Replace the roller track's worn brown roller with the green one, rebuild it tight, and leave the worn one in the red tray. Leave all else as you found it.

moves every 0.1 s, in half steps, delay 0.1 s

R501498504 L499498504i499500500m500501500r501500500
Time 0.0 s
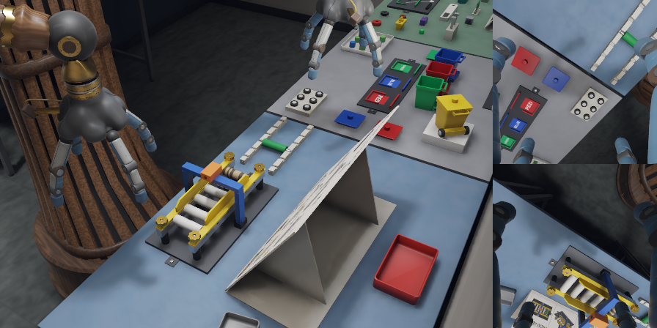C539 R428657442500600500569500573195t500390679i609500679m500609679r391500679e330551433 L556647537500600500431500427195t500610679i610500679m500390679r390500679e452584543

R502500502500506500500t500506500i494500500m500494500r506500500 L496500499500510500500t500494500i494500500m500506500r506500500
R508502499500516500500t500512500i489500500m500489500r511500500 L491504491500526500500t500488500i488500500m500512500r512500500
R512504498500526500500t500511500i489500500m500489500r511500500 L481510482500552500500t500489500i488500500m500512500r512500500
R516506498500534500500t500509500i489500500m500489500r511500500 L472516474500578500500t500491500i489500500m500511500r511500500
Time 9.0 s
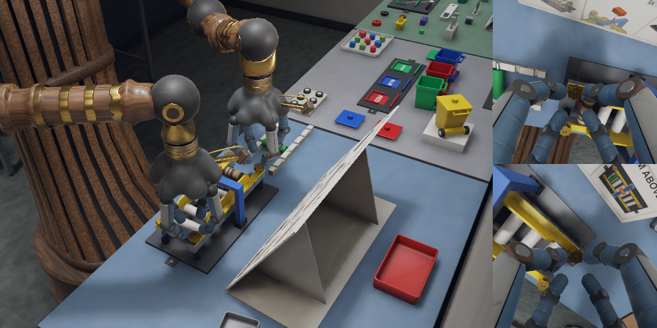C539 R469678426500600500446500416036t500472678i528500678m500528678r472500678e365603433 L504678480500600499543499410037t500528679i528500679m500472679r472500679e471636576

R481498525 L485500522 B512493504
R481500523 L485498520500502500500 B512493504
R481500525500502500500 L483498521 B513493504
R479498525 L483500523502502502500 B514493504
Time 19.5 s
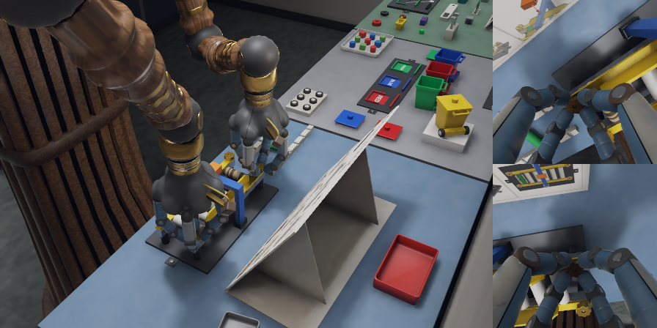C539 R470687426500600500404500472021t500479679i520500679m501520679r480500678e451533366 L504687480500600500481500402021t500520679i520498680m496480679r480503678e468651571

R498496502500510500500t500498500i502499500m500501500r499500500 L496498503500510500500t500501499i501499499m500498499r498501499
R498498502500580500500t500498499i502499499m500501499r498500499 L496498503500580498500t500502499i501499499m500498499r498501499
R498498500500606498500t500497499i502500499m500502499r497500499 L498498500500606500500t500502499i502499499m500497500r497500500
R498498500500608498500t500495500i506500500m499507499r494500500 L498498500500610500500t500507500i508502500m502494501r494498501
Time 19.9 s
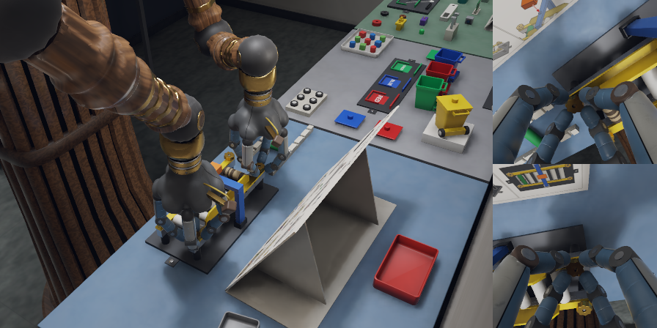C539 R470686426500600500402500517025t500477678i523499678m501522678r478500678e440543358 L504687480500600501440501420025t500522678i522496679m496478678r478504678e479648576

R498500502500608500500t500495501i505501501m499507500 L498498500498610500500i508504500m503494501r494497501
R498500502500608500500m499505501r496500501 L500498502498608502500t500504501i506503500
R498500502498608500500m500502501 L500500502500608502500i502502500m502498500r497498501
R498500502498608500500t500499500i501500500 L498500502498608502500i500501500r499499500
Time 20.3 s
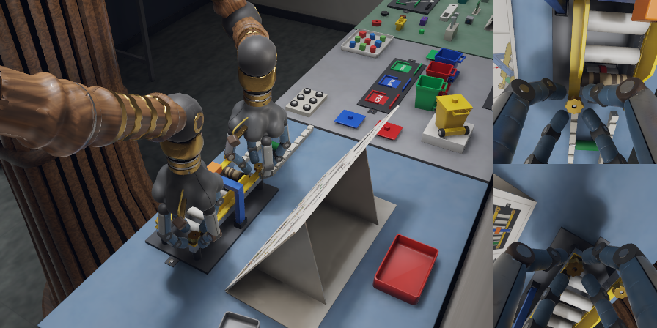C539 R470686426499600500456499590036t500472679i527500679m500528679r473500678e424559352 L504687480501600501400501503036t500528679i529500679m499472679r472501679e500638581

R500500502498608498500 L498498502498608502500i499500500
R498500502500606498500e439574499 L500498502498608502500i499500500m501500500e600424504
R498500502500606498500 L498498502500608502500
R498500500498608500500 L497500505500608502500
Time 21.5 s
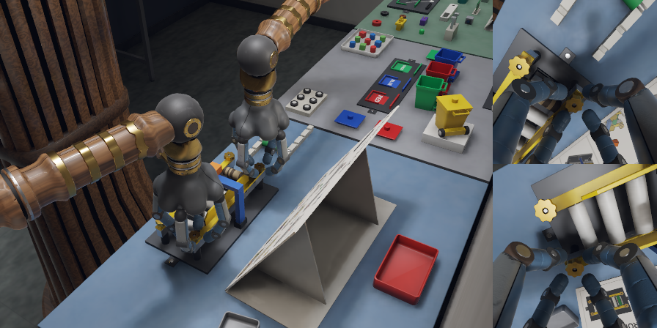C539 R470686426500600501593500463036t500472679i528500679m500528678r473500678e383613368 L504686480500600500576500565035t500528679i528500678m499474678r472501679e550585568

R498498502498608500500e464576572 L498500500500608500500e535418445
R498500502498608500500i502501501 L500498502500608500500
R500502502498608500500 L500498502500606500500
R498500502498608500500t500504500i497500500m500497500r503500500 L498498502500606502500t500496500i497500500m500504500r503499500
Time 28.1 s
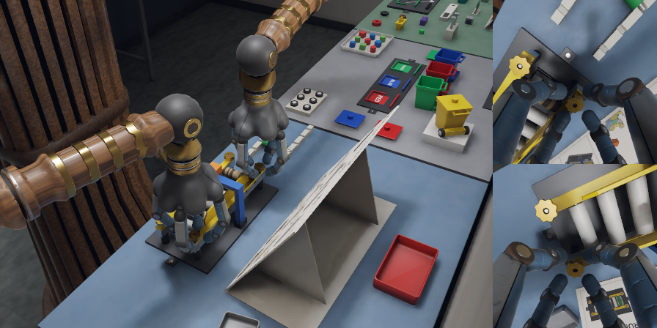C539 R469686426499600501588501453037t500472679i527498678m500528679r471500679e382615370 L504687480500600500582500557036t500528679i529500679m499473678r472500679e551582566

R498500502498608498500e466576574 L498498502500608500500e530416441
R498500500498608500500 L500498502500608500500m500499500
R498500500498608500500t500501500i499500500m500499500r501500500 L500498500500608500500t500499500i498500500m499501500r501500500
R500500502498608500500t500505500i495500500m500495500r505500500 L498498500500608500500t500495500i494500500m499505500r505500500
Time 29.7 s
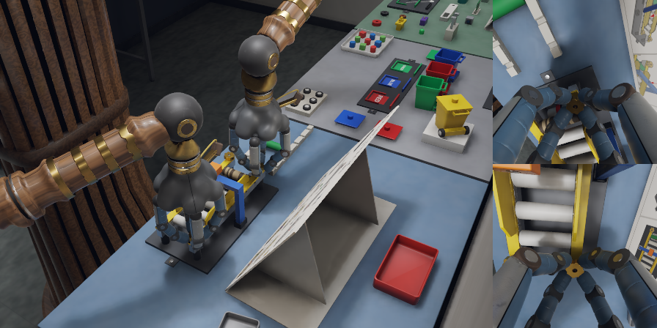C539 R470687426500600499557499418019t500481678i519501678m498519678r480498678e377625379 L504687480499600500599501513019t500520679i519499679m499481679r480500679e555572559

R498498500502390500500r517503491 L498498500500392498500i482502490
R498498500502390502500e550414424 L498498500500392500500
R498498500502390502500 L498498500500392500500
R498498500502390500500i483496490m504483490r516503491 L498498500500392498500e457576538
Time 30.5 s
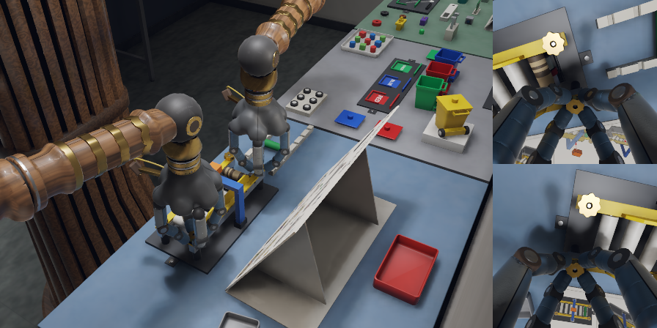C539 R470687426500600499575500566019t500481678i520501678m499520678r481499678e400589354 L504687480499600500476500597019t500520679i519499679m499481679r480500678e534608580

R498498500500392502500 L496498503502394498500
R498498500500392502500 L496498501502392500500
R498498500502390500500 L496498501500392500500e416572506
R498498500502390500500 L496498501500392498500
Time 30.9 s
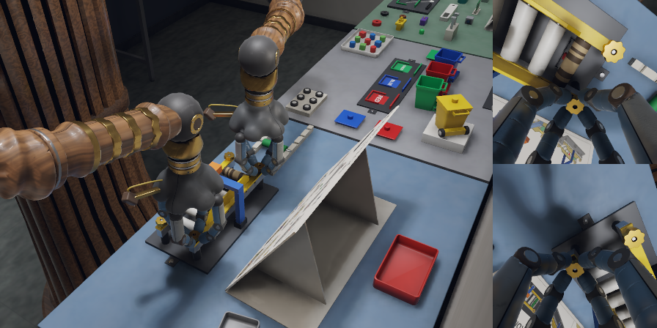C539 R470686426500600500502500600019t500481678i520500678m499519678r481499678e414571351 L504687480499600500412499547019t500520679i519499679m500481679r480500678e516626583

R498498500500390500500i483496490r516504491 L496498501502392498500
R498498500500390500500 L496498503502392498500
R498498500500392502500 L496498501500392498500
R498498500500392502500e574422526 L496498501500394498500
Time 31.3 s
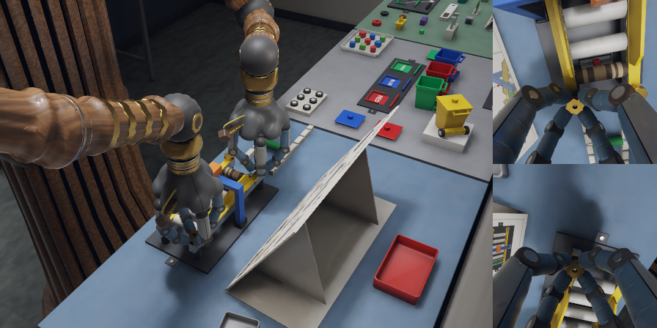C539 R470686426500600500427500568019t500481678i520500678m499520678r481500678e429554353 L504687480500600500406499466019t500519679i519499679m500481679r481500678e494641581

R498498500500392500500 L496498501502394500500
R498498500500392500500t500510494i485496492m503484491r515503492 L496498501502392500500t500489494i483503491m502516491r515500492
R498498500500394500500t500505498i493498497m502493497r507501497 L496498501502396498500t500495498i492501497m501507497r507500497
R498498500500400500500t500499500i500501500m500501500r499500500 L496498501502400498500t500501500i500499500m500499500r499500500
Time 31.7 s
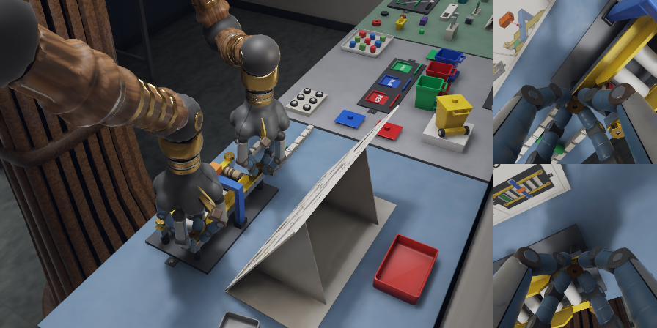C539 R470686426500600500400500492020t500480678i520500678m499520679r480500678e444539361 L504686480499600500461500408020t500520679i520500679m500481679r480500679e474649574

R498498500500450502500i501500500 L496498501500450498500i501500500e478506487
R498498500500534502500t500499500i501500500m500502500r499500500 L496500501500536498500t500501499i501500499m500499499r499500499
R498498502500590500500t500498499i502500499r498500499 L496500501500592500500t500502499i502500499m500498499r498500499
R498500500500608500500t500496499i504500499m500503499r497500499 L498500500500608500500t500504500i503500500m500496500r496500500
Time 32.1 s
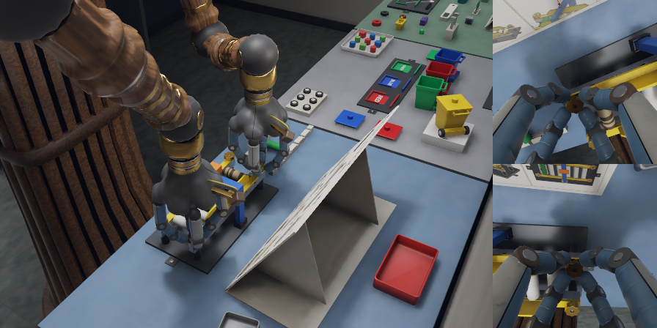C539 R470686426500600500400500502025t500478679i522500679m500522679r478500679e442541360 L504686480500600500452500412024t500522678i522499679m500479678r479500678e478648576

R498500500500610500500t500494500i507500500m500506500r494500500 L498500500500610500500t500506500i508501499m500494500r494500500
R498500502500608498500i505500501 L498498502500608500500i506501500r495500501
R498500502498608498500e436572477 L498498502498608502500t500503500m500496500
R498500502498608500500 L500500502498608502500i501500500
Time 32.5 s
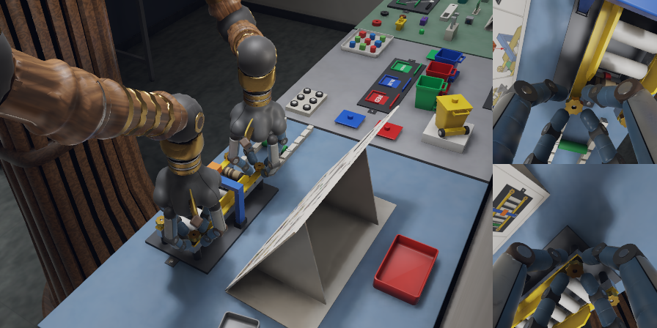C539 R470686426500600500428500569036t500472679i528500679m499527679r473500679e426556352 L504686480501600501405501468035t500528679i528500679m500473678r473500678e499638581

R498498502500608500500 L500500502498608502500r499500500e604430509
R498498502500608498500 L498498502500608502500
R498500502500608498500 L498498502500608502500
R498500502498606500500e445578508 L498500502498608502500
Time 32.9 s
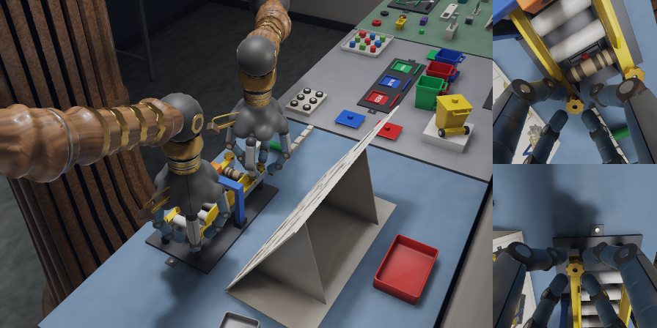C539 R470686426500600500503500600037t500472679i528500679m499528679r472500679e411574351 L504686480501600501413500549037t500528679i528499679m500472679r472500679e521623582

R498500502498606500500 L498500502498608502500
R498500502498608500500 L496502503500608502500i503503501
R498500502500608500500m500501500e445578524 L498500502500608502500
R500500500500608498500 L500498502500608502500
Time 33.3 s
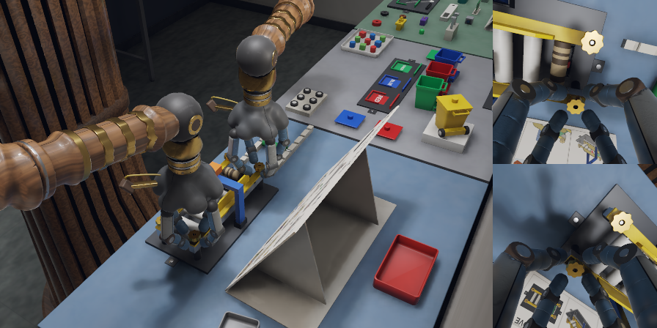C539 R469686426499600500576500565036t500472679i528500679m500528679r472500679e398591355 L504687480501600500478500598037t500528679i528500679m500472679r472500679e537605577

R498500500498608498500 L500498502500606500500i500499500e561412463
R498500502498608500500 L498500502500606500500i500499500
R498500502498606500500 L498498502500608502500
R498500502498606500500 L498498502500608502500
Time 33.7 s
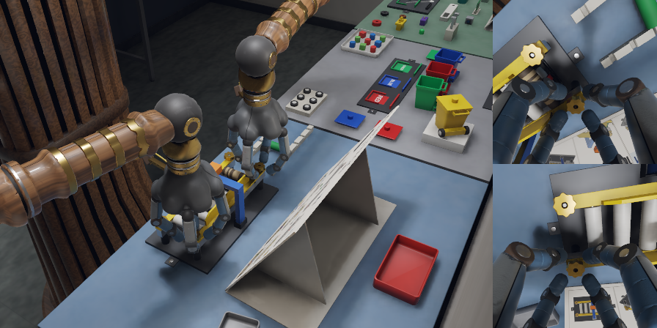C539 R470686426500600501599500487037t500472679i528500679m500528679r472500679e385610365 L504686480501600500558499582036t500528679i529500679m497473678r472500679e550586568

R498500502498608500500 L495502505500608502500
R498500502498608500500e464576572 L498500502500608500500m502498501
R498500502498608498500i501500500 L500496500500608500500
R498500502498608500500 L500498502500608502500
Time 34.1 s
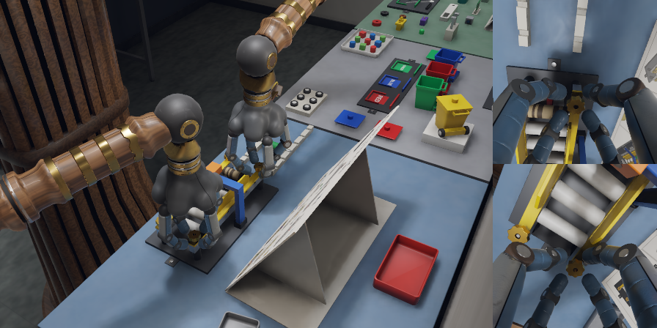C539 R469686426500600501556501417037t500472679i528500679m500528679r472500679e376627382 L504687480501600500599499512037t500528679i529500679m500472678r472500679e556569556

R498498502498608500500t500505500i495500500m500495500r505500500 L498498502500608502500t500495500i495500500m500504500r505500500e513422434
R498498502498606500500 L500498502500608500500
R498500502498582500500t500505500i495500500m500495500r505500500 L498498502500582500500t500495500i495500500m500505500r505500500
R498500502498538500500t500505500i494500500m500495500r505500500 L498498502500538500500t500495500i495500500m500505500r504499500
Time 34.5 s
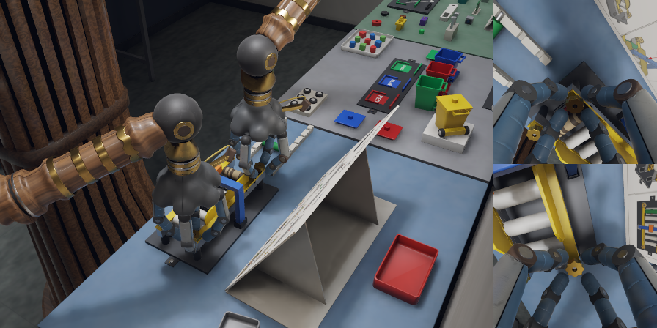C539 R469686426500600501474501404028t500477679i524500679m500524679r476500679e371641402 L504686480500600500573500432029t500523679i524500679m500475679r477500679e558554543

Rt500505500i495500500m500495500r505500500 Lt500495500i495500500m500505500r505500500
Rt500505500i494500500m500495500r505500500 Lt500501500i495500500m500505500r505500500
Rt500500499i499500500m500495500r506500500 Li499500500m500505500r500501500
R498500500498474500500t500504498i495500497m500496498r505500497 L498500502500474500500t500494497i493500496m500506496r506500496
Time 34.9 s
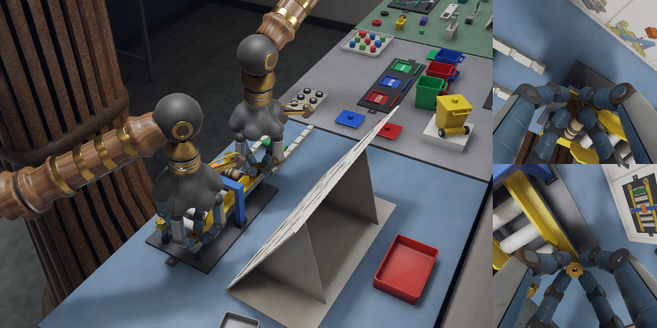C539 R470686426500600500470500405021t500480680i520500680m500520680r480500680e371641403 L504686480500600500571500429024t500522679i522500680m500479679r479500680e558553543

R498500500500430500500t500509495i488500493m500489494r511500493e514460429 L498500500500430500500t500488495i487500492m500512492r513500492
R500500502500400500500t500514493i481500489m500484490r516501489 L500500500500400500500t500485493i481500489m499517489r519500489
R498500502500392500500i480499489m500483490r518500490 L498500502500392500500r518501491
R498498500502392500500t500513493i482499490 L496498503500392500500t500488494i483499491m498516491r517503491e484572557
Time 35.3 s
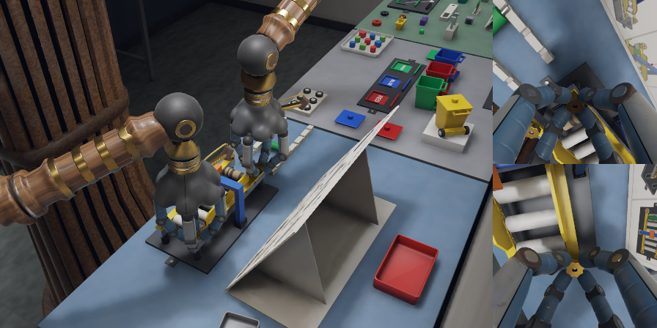C539 R470686426499600499525499403019t500481679i519501679m500519679r481500678e375630385 L504686480500600500598500478019t500520678i520500678m502481678r481498678e557566555

R498498500502390500500r517500491 L496498503500392500500m497516491
R498498500502390500500 L496498501500392500500
R498498500502390500500e546414425 L496498503500392500500
R498498500502392500500 L496498503500392500500
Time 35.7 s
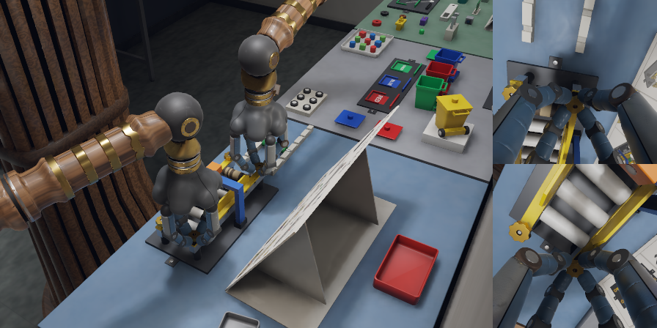C539 R470686426500600499589500454018t500481679i519501679m500519679r481500679e384612367 L504686480500600500582500558019t500520679i520500678m501481678r481499678e551583567

R498498500502392500500 L496498503500392500500
R498498502502390500500 L496498501500392498500e454578535
R498498500500390500500 L496498501502392500500
R498498500500392500500 L496498501500394500500i484498491
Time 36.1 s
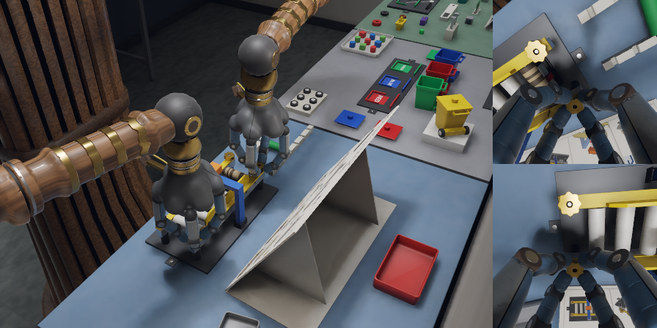C539 R470686426500600499589500545018t500481679i519501679m500519679r481500679e396594356 L504686480500600500501500600019t500519678i519500678m501481678r481499678e540601576

R498498500500392502500e565412471 L496498501500394498500
R498498500500390502500 L496498501500392500500
R498498500502392500500 L496498501500392500500
R498498500502392500500 L496498501500392498500i484497491m496516492r517504491
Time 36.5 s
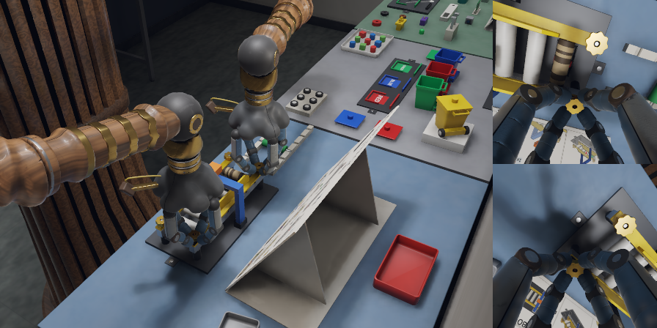C539 R470686426500600500526500596018t500481679i519501679m500519679r481500679e410576351 L504686480499600500427499568019t500519678i520500678m501481678r481499678e523619582

R498498500500392500500e570416498 L496498501500392498500
R498498500500392500500 L496498501500392498500
R498498500500392502500i482498490m501483490 L498500500500392498500e408566489
R498498500500392502500 L496500501500392500500
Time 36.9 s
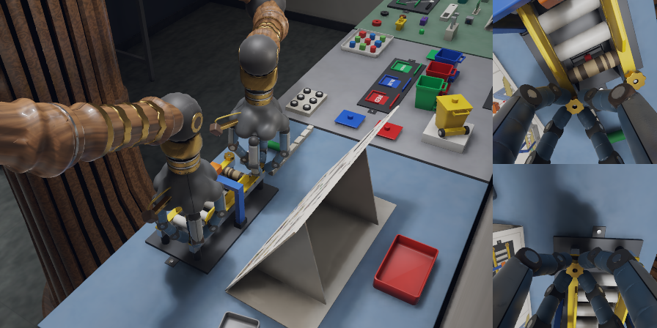C539 R470686426500600500455500589018t500481679i519501679m500519679r481500679e425558352 L504686480500600500400500501020t500519678i519499678m500480678r480499678e503636583

R498498500500392500500 L496498501502392500500
R498498500500392500500 L496498501502392498500
R498498500500392500500 L496500501502394498500
R498498500500394500500t500506497i491499496m500491496r509500496e571430543 L496500501500396498500t500494497i492499496m499508496r509501496
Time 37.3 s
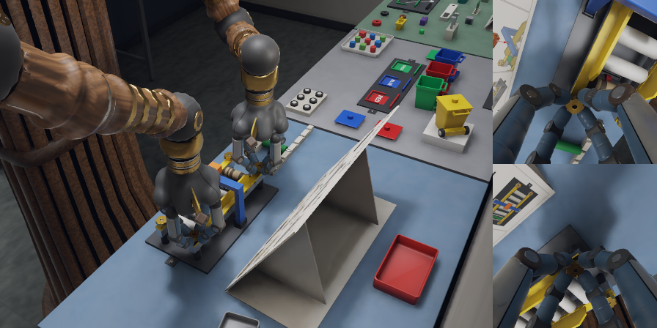C539 R470686426500600500403500526018t500481679i519500679m500519678r481500679e439543358 L504686480499600500432499426020t500519678i520499678m500480678r481499678e481647577

R498498500500398502500t500501500i499500500m500499500r501500500 L498498500500398498500t500501500i500500501m500501500r501500500
R498498500500434502500t500499500i501500500m500501500r499500500 L498498500502434500500i501500500m500499500r499500500e464512477
R498500500500518500500t500499499i501500499m500502499r499500499 L496500501502518500500t500502500i501500500m499499500r499501500
R498500500500584500500t500498499i502500499m500502499r498500499 L496502501500584498500i502500499m499498499r498501499
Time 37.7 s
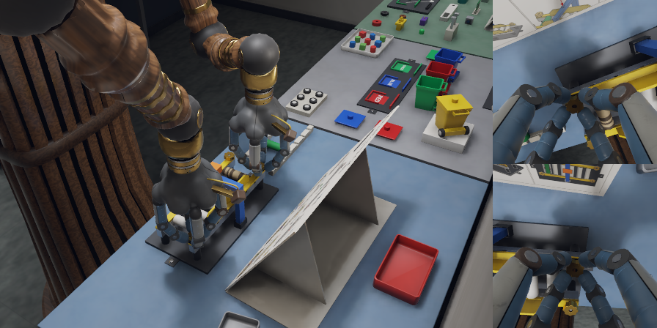C539 R470686426500600500402500478022t500479679i521500679m500521679r479500679e447536363 L504686480499600500474500403023t500521679i521499679m501479679r479499679e474649574

R498500500500606500500t500497500i502500500m500502500r497500500 L496500501500606498500t500502499i503500499m500497499r497500499
R498500500500610500500t500492500i508500500m500507500r492500500 L498498500500610500500t500507500i507501500m500493500r493500500
R498500502500610498500t500494500i506500500m500507500r493500500 L500498502500610500500t500506500i506501500
R498500502500608498500m500505500r495500500 L498500502498608502500i504501501m500496501
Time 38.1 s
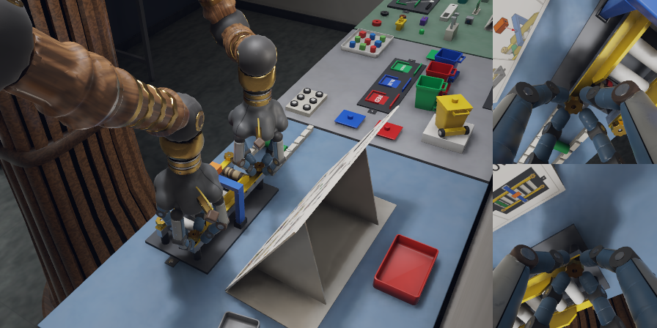C539 R470686426500600500419500558035t500472679i527500679m500526678r473500679e431551354 L504686480501600501411501455035t500527679i527499679m500473678r473499679e494641580

R498500502500606500500e439570482 L498500502498608502500
R498498502498606500500 L500498502498608502500r500501500
R498498502498608500500r501500500 L500498502498608502500
R498500502500608500500 L498498502500608502500
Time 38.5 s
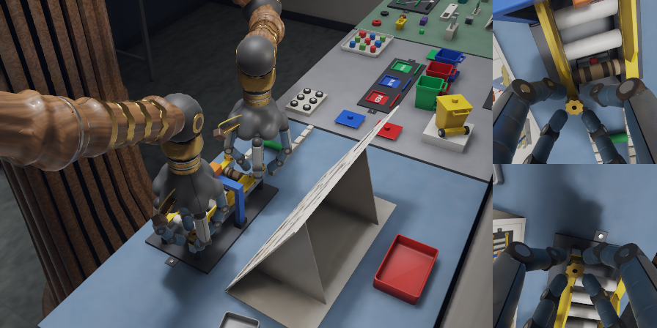C539 R470686426499600500478500597037t500471679i528500679m500528679r471500679e416568351 L504686480501600500403501526037t500528679i529500679m500472679r472500679e516627583

R498502502500608498500 L498500502500608502500e589418489
R498500500498608498500 L498500502498608502500
R498500502498608500500 L496502503500608502500
R498500502500608500500e447578524 L498498502500606502500
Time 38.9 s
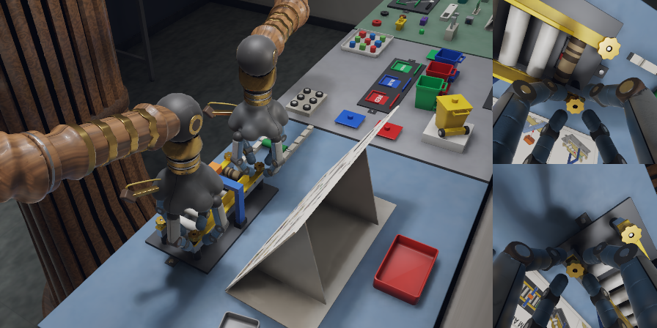C539 R469686426500600500566500575037t500471679i528500679m500528678r472500679e402586353 L504686480501600500464500593037t500528679i528500679m500472679r472500679e534609579

R498500500500606500500 L500498502500606502500
R498500500498606500500 L500498502498608502500
R498500502498608500500 L498498502500608502500e555414458
R498500502498608498500 L498498502500608500500
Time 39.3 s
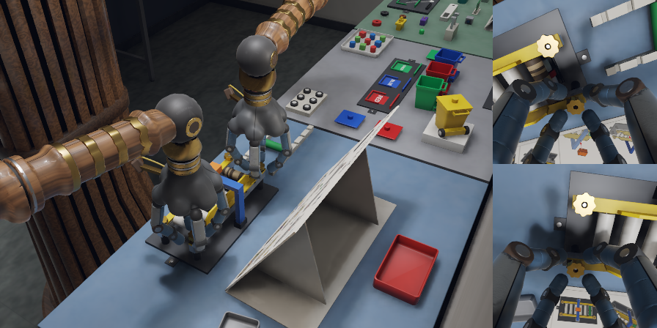C539 R469686426499600501600501501037t500471679i528500679m500528678r472500679e389604361 L504686480500600500545500589037t500528679i528500679m500472679r472500679e547591571

R498500502498608498500 L500498500500608500500
R498498502498608500500 L496500503500608502500
R498500502498606500500e466576572 L498500502500608502500e528420443
R500500502498606500500 L500498500500608500500
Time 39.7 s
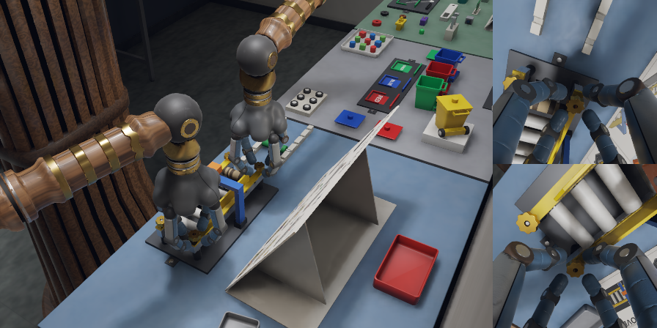C539 R469686426500600501568501427037t500471679i528500679m500528678r472500679e378622376 L504686480500600500597500526037t500528679i528500679m500472679r472500679e555573559

R500500502498608500500 L500498500500606500500
R498500502498608500500t500504500i496500500m500496500r504500500 L498498502500606502500t500496500i495500500m500505500r504500500
R498500502498608500500t500505500i495500500r505500500e483562593 L498498502500608500500r505500500e509424434
R498500502498590500500t500505500i495500500m500495500r505500500 L498498502500590500500t500495500i494500500m500505500r505500500
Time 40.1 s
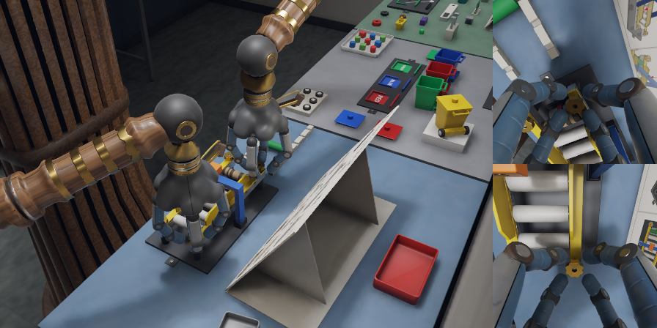C539 R470686426500600501491501400032t500474679i526500679m500526679r475500679e372638396 L504686480500600500584499446031t500525679i525500679m500475679r475501679e558556545

R498500502498546500500t500505500i495500500m500495500r505500500 L498498502500548500500t500495500i494500499m500506499r505499500
R498498502498512500500t500505500i495500500m500495500r505500500 Lt500495500i494500500m500505500r505499500
R498498502t500505500i495500500m500495500r505500500 Lt500495500i494500500m500505500r505500500
Rt500499500i497500500m500495500r501500500 Lt500501500i500500499m500505500r505500500
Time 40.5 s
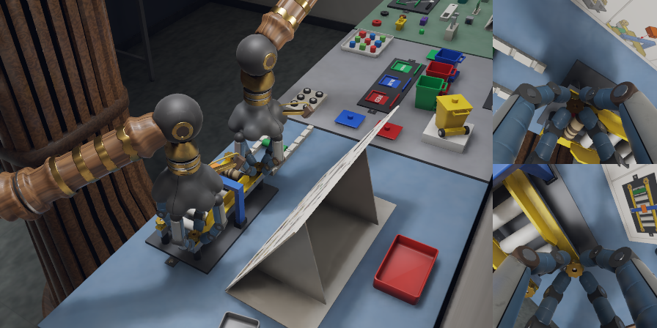C539 R470686426500600501470501405023t500479679i521500679m500521679r479500680e371641402 L504686480500600500571499429022t500521679i521500680m500480679r479500679e558552542

R498500500498482500500t500503499i496499498m500497499r504499498 L498500500500482500500t500497498i494500496m500505497r505500497
R498500500500438500500t500508496i489499494m500491495r511499494 L498502500500440500500t500492495i487500492m500511493r511500493
R498500502500404500500t500513493i483499490m500485491r517500490 L500500500500404500500t500489495i484500492m499513492r513500492
R498500502500392500500t500514492i481500489m500483490r519500490 L500498502500392500500t500490495i484500492
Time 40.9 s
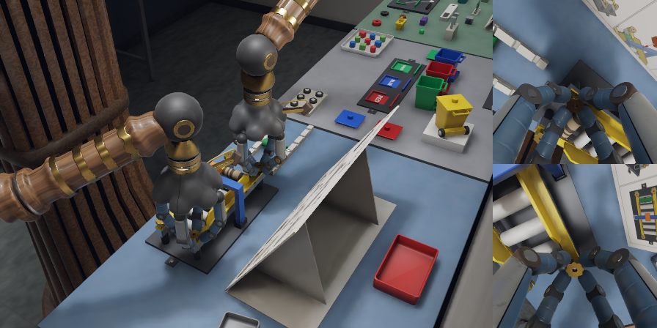C539 R470686426499600500501500400021t500479679i520500679m500519679r480500679e374634391 L504686480500600500589500454020t500521678i520500679m501481678r481500678e558560549

R498498502502390500500t500513493e531424403 L498498502500392500500t500489495i483500492m499515492r515501492e486570559
R498498500502392500500r517499491 L498498502500392500500t500488494i482500491m500517491r517501491
R498498500502392500500t500512494 L498498500500392500500i482500490
R498498500502390500500 L498498500500392498500m501517490r517500490
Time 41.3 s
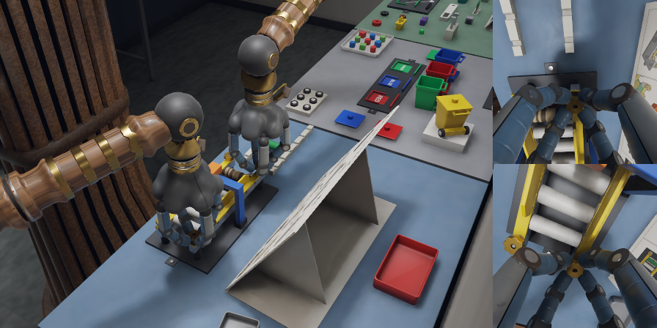C539 R470686426500600499574499433019t500480679i520500679m501519678r481501679e381618372 L504686480499600500593500536019t500520679i519500679m500481678r481500679e553577563

R498498500502390500500 L498500502500392498500
R498498500502390500500e554414440 L496500503500392500500
R498498502502392502500 L496498503500392500500e455578541
R498498502500392502500 L496498503500392498500
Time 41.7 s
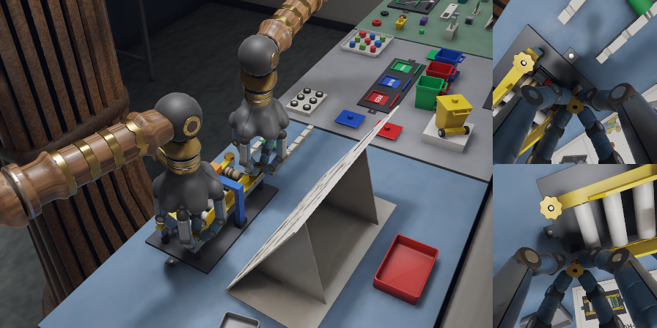C539 R470686426500600499598500521019t500480679i520500679m501519678r481501679e393599358 L504686480499600500526500597019t500519679i519499679m500481678r481500678e544595574

R498498500500392500500 L496500503500392498500
R496498501502392500500 L496498503500392500500
R498498500502392500500 L496498503500394500500
R498498500500392502500e568414484 L496500501500394498500e430576516
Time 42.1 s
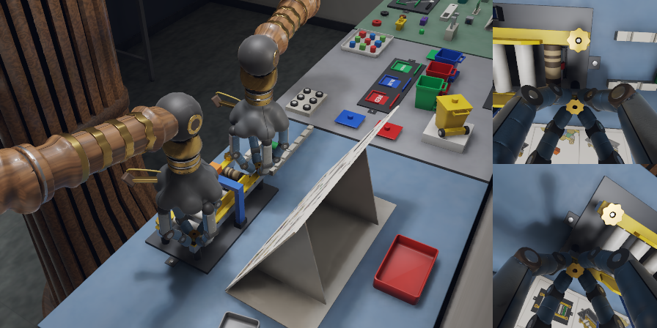C539 R470686426500600500549500587019t500481679i520500679m501519678r481501679e405581352 L504686480499600500446500584019t500519678i519499679m500481678r481499678e529614581

R498498500500392502500 L496498501500392498500
R498498500500392500500 L496498501500392500500
R496498501502392500500 L496500501500392500500
R498498500500392500500e570420510 L496500501502392498500
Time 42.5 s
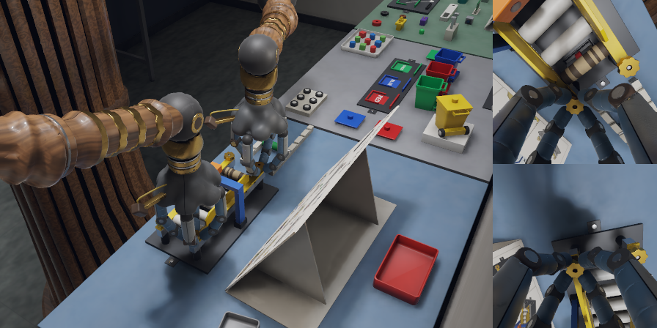C539 R470686426500600500478500598019t500481679i520500679m501519678r481501679e420564351 L504686480499600499403499526018t500519678i519499679m500481678r481500678e510631583

R498498500500392500500 L496500501502392498500
R498498500500392502500 L498500500502394498500t500489494i482502490e406556479
R498498500500392502500 L496498501502394500500
R498498500500392500500i482501490m498484490r517498490 L496498501500392498500
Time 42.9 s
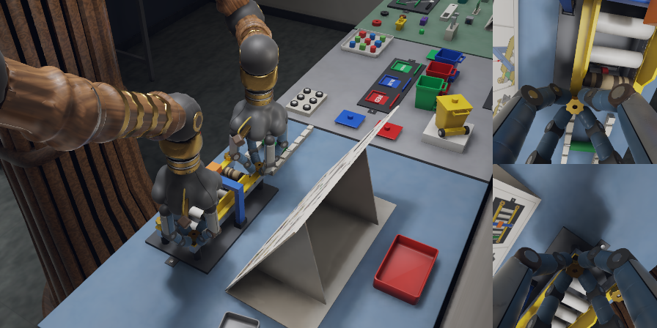C539 R470686426500600500413500549019t500481679i520500679m501519678r481501679e435547356 L504686480499600500416499446018t500519679i519499679m500481678r481500678e488644579

R498498500500392500500 L496500501502392498500
R498498500500394500500 L496500501502394498500
R498492500500410500500 L496496501502410498500e458516476
R498482502500452500500e518468516 L498484500500452498500e522496499
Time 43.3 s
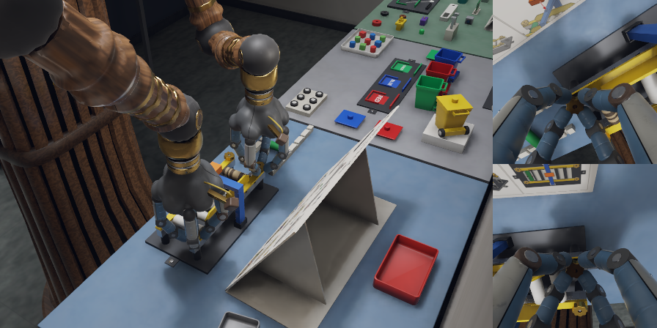C539 R469686426500600500407500463019t500480679i520500679m501519678r481500678e449534365 L504686480500600500490500401018t500519679i519500679m500481678r481500678e472650573

R500476502500492502500e477498483 L498476500500492500500e560482512
R498478500500522502500m498484491r516498491e446530459 L500478502500520500500e556480510
R495486497500542500500e422560446 L503486504500538500500t500490494i485502492m501514492r514500492e546482512
R491494491500558498500e414572450 L512496510500556500500t500489494i483502491m501516491r516500491
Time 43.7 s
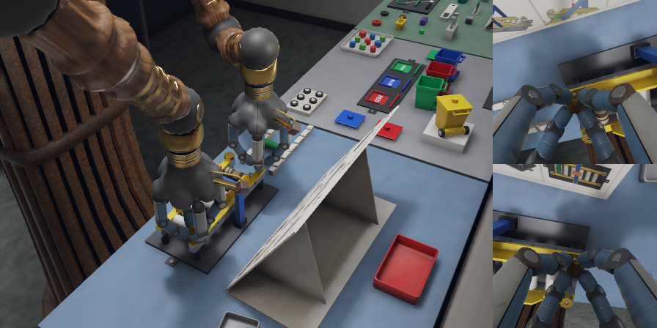C539 R470681426500600500404500473019t500480679i520500679m500519678r481500678e438539357 L505682480500600500480500402019t500520679i519500679m500482678r481500678e484646576

R488498484500570498500e422560461 L521504517500570500500
R487502478500582500500 L532510524500582500500i482501490
R486506476500594500500 L536512527498592500500
R484508474498600500500 L538514529498598502500e594426549
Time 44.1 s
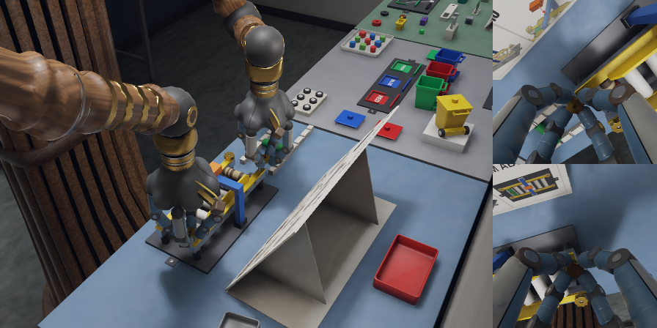C539 R467682421500600500403500526019t500480679i520500679m500519678r481500678e420552349 L510683484501600501434501425019t500520679i519500679m500482678r481500678e502635586

R482508472498600500500 L538514529500598502500e593418545
R484508472500600498500 L538514529500598502500e586416538
R484510472500600498500 L538514529498598502500e577416533
R487512478500600500500 L536514529498598502500e571414528
